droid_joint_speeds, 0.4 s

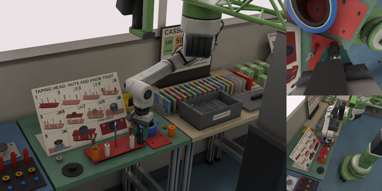R joints 41 66 -127 127 -132 79 -21, 517 116 59, 0 0 -100, -87 -50 0, 35. Torso joints 563. Base. Camera -572 830 931, 74 -49 -46, -54 -84 4

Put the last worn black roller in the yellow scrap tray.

[0.01, 0.01, 0.01, 0.02, 0.01, 0.00, 0.00, 1.00, 0.000, 0.000, 0.000, 0.000]
